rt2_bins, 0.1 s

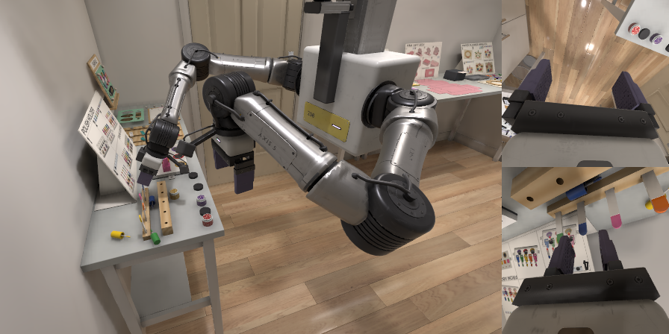R 649 -190 112, 45 -18 -87, 39 92 2, 39. L 495 165 285, 0 0 -100, 0 -100 0, 94. Base. Camera 686 600 601, -40 -74 -53, -88 47 0

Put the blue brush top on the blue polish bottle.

0 129 127 118 125 124 140 149 128 128 128 128 128 128 0 128 128 128
